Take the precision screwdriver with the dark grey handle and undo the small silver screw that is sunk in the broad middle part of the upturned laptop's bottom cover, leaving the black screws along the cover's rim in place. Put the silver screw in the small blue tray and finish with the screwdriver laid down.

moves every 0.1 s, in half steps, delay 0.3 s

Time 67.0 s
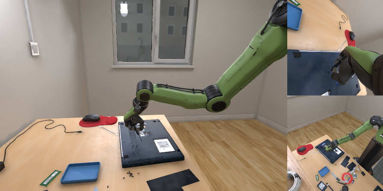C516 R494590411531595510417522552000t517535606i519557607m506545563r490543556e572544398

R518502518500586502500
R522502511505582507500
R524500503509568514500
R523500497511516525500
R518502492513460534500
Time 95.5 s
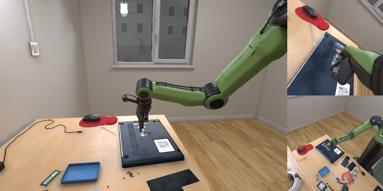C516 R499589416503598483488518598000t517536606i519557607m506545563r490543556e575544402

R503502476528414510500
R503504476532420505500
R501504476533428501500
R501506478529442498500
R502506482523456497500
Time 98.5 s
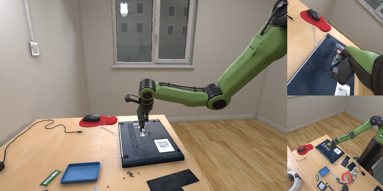C516 R500589416502599484480516597000t517536606i519557607m506545563r490543556e578545403

R503502476531416507500
R504504474536416502500
R500506471540422494500
R488510469541436474500
R475510474532458456500
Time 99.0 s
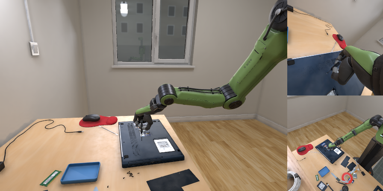C516 R500588412495600505420493559000t518536606i519557607m506545563r490543556e595546409

R467508493508500453500
R466506513488544461500
R476502527477572474500t503520488
R487502530478582487500
R497500530482584496500
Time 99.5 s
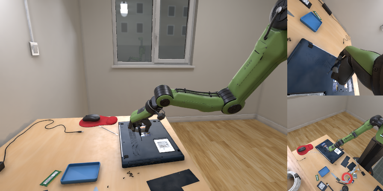C516 R497589408512595529402506521000t518536606i519557607m506545563r490543556e587549401

R504502529488584499500
R509502526492586500500
R513502523496586501500
R516502520500588500500
R517502514502582502500
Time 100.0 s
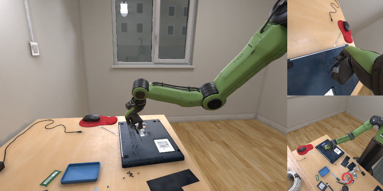C516 R494589413532595494439525575000t517536606i519557607m506545563r490543556e568542398

R520500504507560514500
R525500497512528527500
R524500493514480532500
R517500489514442530500
R507500485517420526500
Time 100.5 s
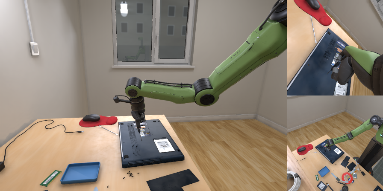C516 R497589416517595475502525597000t517536606i519557607m506545563r490543556e563539398

R504500482520414523500
R502502480523414517500
R503502478526414514500
R503502476531414509500
R502504474534416501500
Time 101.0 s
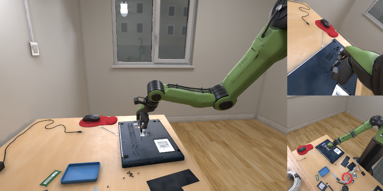C516 R500589415500599489463511592000t517536606i519557607m506545563r490543556e585546405

R498506471539420492500
R494508470540430484500
R480510477530458466500
R468508489515492452500
R464506506493530456500
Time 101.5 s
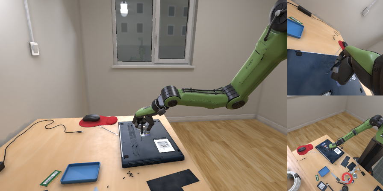C516 R500588410495599516408489538000t517536606i519557607m506545563r490543556e598546409

R473504521482560469500
R485502531479578483500
R495502532481584492500
R501500531486586499500
R507502526491586502500
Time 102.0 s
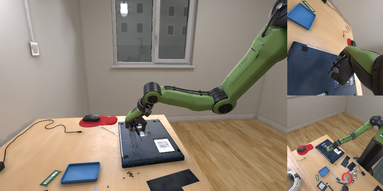C516 R495590409526595518410517540000t517536606i519557607m506545563r490543556e577547398

R513502523495586503500
R516502520498586502500
R519502516502586502500
R521502509505578505500
R520500500510536521500
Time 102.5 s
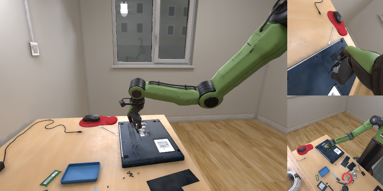C516 R495589415529594484461527588000t517536606i519557607m506545563r490543556e565541398

R522500493513488534500
R521500488515446534500
R513500487514426528500
R503500484518416520500
R500502482523414517500
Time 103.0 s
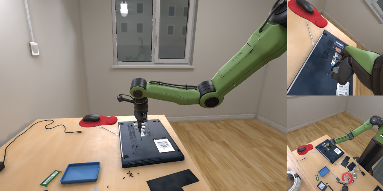C516 R498589416507598480499520598000t517536606i519557607m506545563r490543556e570542400

R502502480526414514500
R505502477528414510500
R503504476532420505500
R501504476533428501500
R500506480529442498500
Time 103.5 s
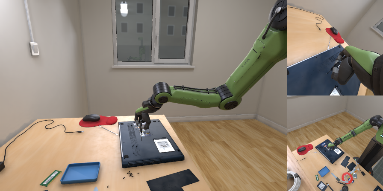C516 R500588413497600498435500576000t517536606i519557607m506545563r490543556e591546407

R502506482523454497500
R503504488515474499500
R501504496506488499500
hold
hold
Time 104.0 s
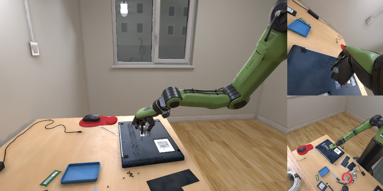C516 R500589409492598520405487528000t517536606i519557607m506545563r490543556e600546409

R494504490511488488500
R485506486520482474500
R473506492512498462500
R466506505497524456500
R467504517483552464500
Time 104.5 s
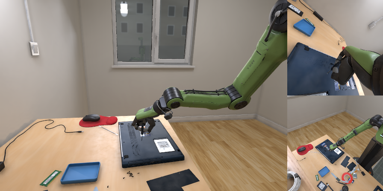C516 R500589409492597522404487523000t517536606i519557607m506545563r490543556e599547408

R477502528479572475500
R491502533480582489500
R499500533484584497500
R506500530490586500500
R511502525494586501500
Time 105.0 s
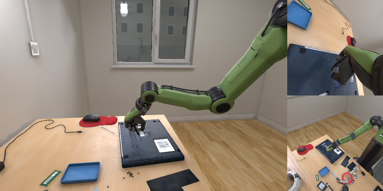C516 R494590410529595514413520546000t517536606i519557607m506545563r490543556e575546398

R514502521496586501500
R517502518500586502500
R522500511505584507500
R526500504509568514500
R523500497510516527500
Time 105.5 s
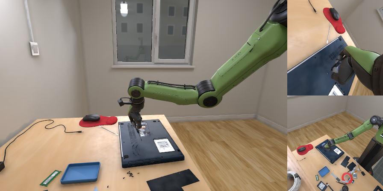C516 R495589415528594481468527591000t517536606i519557607m506545563r490543556e564540398

R518500492513460534500
R513500487516426530500
R507500485517416524500t502520489i504480484
R502502482520414519500
R502502480523414515500
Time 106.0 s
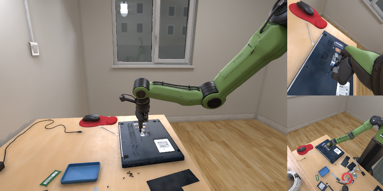C516 R499589416505598481495519598000t517536606i519557607m506545563r490543556e573543401

R503502478528414512500
R503504476531414507500
R502504474536416502500
R500506471540422494500
R488510471541436474500
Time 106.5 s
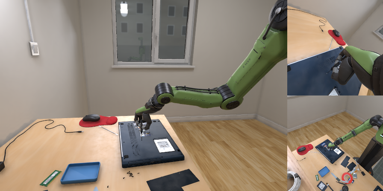C516 R500588413496600500429497571000t517536606i519557607m506545563r490543556e593546408

R477510474532456456500
R467508493508500453500
R466504513488544461500
R475502529477572474500
R487502532478582487500
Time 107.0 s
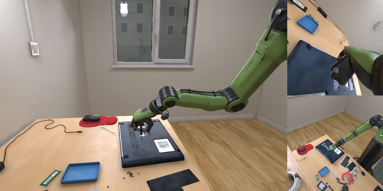C516 R498589408504596529402499518000t517536606i519557607m506545563r490543556e592549403

R497500532482584496500
R504502529488586499500
R509502526491586502500
R513502523496586501500
R516502520500586500500
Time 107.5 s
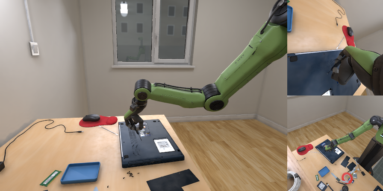C516 R494589412533594501429524566000t517536606i519557607m506545563r490543556e570543398

R517502514502582502500
R521500505507560514500
R525500497512528527500
R524500493513480534500
R517500489514442530500
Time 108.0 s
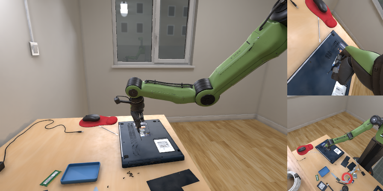C516 R496589416522594475493527596000t517536606i519557607m506545563r490543556e562539398

R509500488517420524500
R503502484520414521500
R502502480523414517500
R505502479526414514500
R503502478531414509500
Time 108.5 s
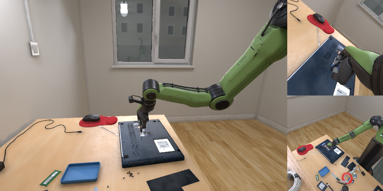C516 R500589415502599487470513594000t517536606i519557607m506545563r490543556e581545404

R502504474534416503500
R498506471538420494500
R496508471540430484500
R480510477530458466500t504520488
R468508489515490450500
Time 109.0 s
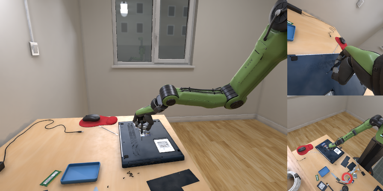C516 R500588412495600507418492556000t517536606i519557607m506545563r490543556e597546409

R464506506494530454500
R471504520480560469500
R485502531479578485500
R495500532481584494500
R501500531486586499500
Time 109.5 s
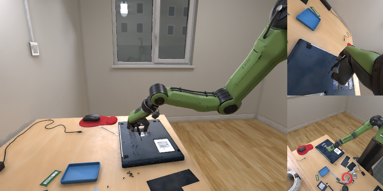C516 R496589408519595525405512528000t517536606i519557607m506545563r490543556e582548399

R506502528491586502500
R511502525496586501500
R516500520498586502500
R519500514502586502500
R521500509507578508500
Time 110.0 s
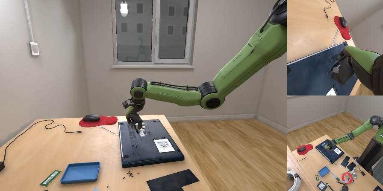C516 R494590414532594492442526577000t517536606i519557607m506545563r490543556e567542398

R520500500510536521500
R522500493513488534500
R521498490515446534500
R513500487516424528500
R503500484518416520500
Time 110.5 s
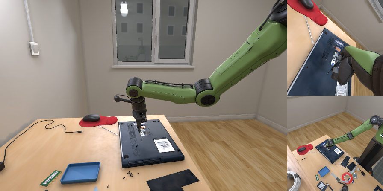C516 R497589416512596476506523597000t517536606i519557607m506545563r490543556e565540399

R500500482521414517500
R502502480526414514500
R505502479528416510500
R503504476532422505500i504481486
R501504476533428501500
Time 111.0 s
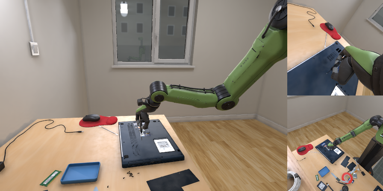C516 R500589414500600491453508588000t517536606i519557607m506545563r490543556e588546406

R501506478529440498500
R502506482525454497500
R500504490515474499500
hold
R500504498502496500500
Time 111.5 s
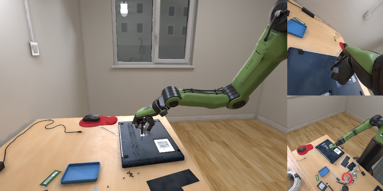C516 R500589410493599514409488539000t517536606i519557607m506545563r490543556e599546409

hold
hold
hold
R493504492511488488500
R485506486520482474500
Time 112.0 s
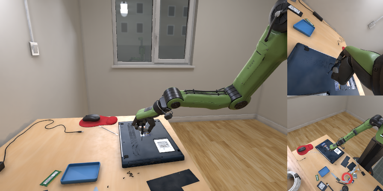C516 R500589409491597522404486523000t517536606i519557607m506545563r490543556e600546409

R473506492513498460500
R466506505498526454500
R467504519483552464500
R477502528478570477500
R491500533480582489500
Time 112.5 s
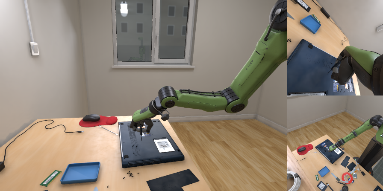C516 R498589408505596529402500518000t517536606i519557607m506545563r490543556e592549403

R499500531484586497500
R506500530490586500500
R511502525493586503500
R514502521498586502500
R517502518500586502500
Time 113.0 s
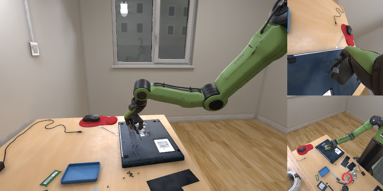C516 R494589413533594499432525569000t517536606i519557607m506545563r490543556e569543398

R520500511505582507500
R524500503509568514500
R523500497511516525500t503521487
R518500492514460532500
R513500488516426530500
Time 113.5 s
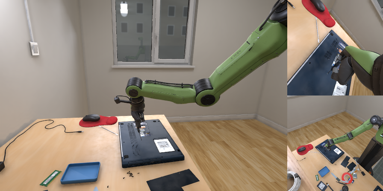C516 R496589416522595476490526596000t517536606i519557607m506545563r490543556e563539398

R507500485517416526500
R504500482520414521500
R502500480523414515500
R503502478528414510500
R503504476531416507500
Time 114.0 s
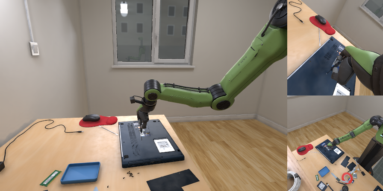C516 R500589415501599488466512593000t517536606i519557607m506545563r490543556e582545404

R502504474534418501500
R500506471540422494500
R488510469541434474500
R477510474534456456500
R467508493508502453500
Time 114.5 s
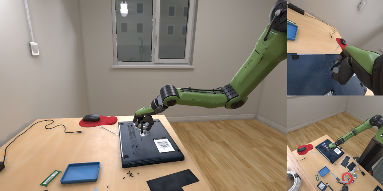C516 R500588411494599511412490547000t517536606i519557607m506545563r490543556e597546409

R464504513486544460500
R474502527477572474500t503517490i503484489
R487502532478580487500t503513493i503488492m500501499r500500499
R499500533482584496500t502510495i502490494
R504500529488586499500
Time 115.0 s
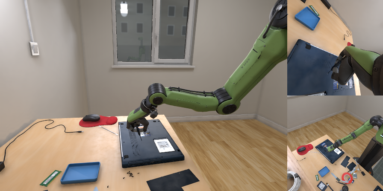C516 R495589409521595524406514531000t517536606i519557607m506545563r490543556e581548399

R509502526491586502500t502512494i503488493m500499500
R511502523496586501500t502515492i502486491m500499501r500500501
R516500520498586500500t503517490i504485490
R517500514502582500500t503519488i504483488
R521500505507560514500t503521486i504481486
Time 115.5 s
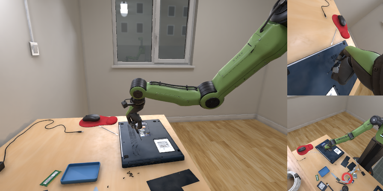C516 R494589414532594491445526580001t517536606i519557607m506546562r490543555e566541398

R525498497512528527500t503521487
R524498493513482534500
R515500489514442532500
R507500485517420526500
R504500482520414521500
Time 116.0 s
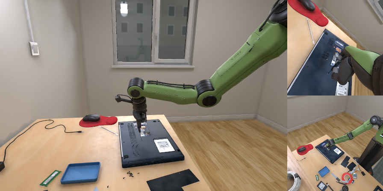C516 R498589416511597478503522597000t517536606i519557607m506545563r490543556e567541399

R502502480523414517500
R503502478526414514500
R503502476531416507500
R501504476534418501500
R498506471540420494500
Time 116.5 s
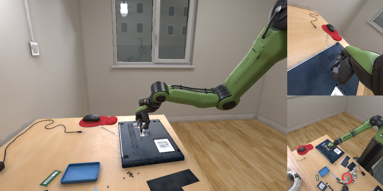C516 R500589414498600494443503582000t517536606i519557607m506545563r490543556e589546407

R496508471540428484500
R480510477530458466500
R467508491515492450500
R464506506494530454500
R471504520480560469500
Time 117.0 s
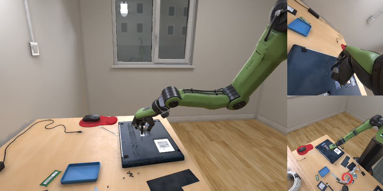C516 R500589409495597522404489526000t517536606i519557607m506545563r490543556e598547408

R485502530479578485500t503519488i504483488
R495500532481584494500t503517490i503484490
R503500531486586499500t504519488i504483488
R506502528490586500500t504521486i504481486
R511502525494586501500
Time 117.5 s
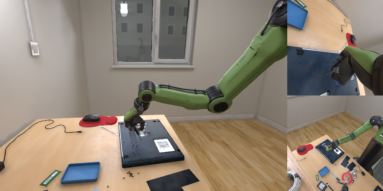C516 R494590410531595511417521551000t517536606i519557607m506545563r490543556e573545398

R516502520498586502500i504481487
R519500514503586503500
R521500509507578508500
R520500500510536521500
R522500493513488534500
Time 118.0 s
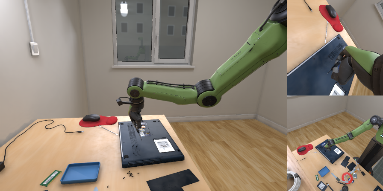C516 R495590416526594479475527593000t517536606i519557607m506545563r490543556e564540398

R521500488515446534500
R513500487516424528500
R503500484518416520500
R500502482521414517500
R503502478526414514500
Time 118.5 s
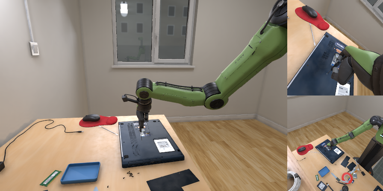C516 R499589416503598483488518598000t517536606i519557607m506545563r490543556e575544402

R505502477528416510500
R503504476532420505500
R501506476533428501500
R501506478529442498500
R502506482523456497500
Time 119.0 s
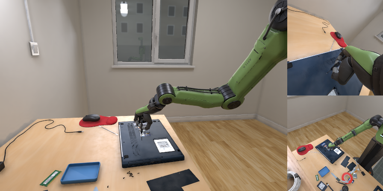C516 R500588413496600502425495566000t517536606i519557607m506545563r490543556e594546409

R501506488515472499500
R501504494
hold
hold
R493504492513488487500
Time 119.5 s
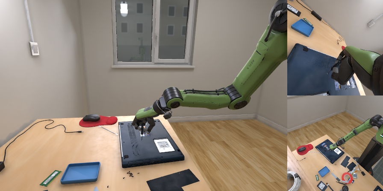C516 R500589409492597521404487526000t517536606i519557607m506545563r490543556e600546409

R487506487520482474500
R473508492513498460500
R466506505498526454500
R467504517483552464500
R477502528478570477500
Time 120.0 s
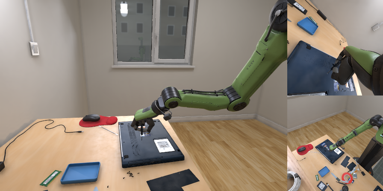C516 R499589408498596528402493517000t517536606i519557607m506545563r490543556e596548406

R491502533480582489500t503519488i504483488
R499500533484586497500t503521486i504481486
R506500530490586500500
R511502525494586501500
R514502521496586501500t503519488i504483488
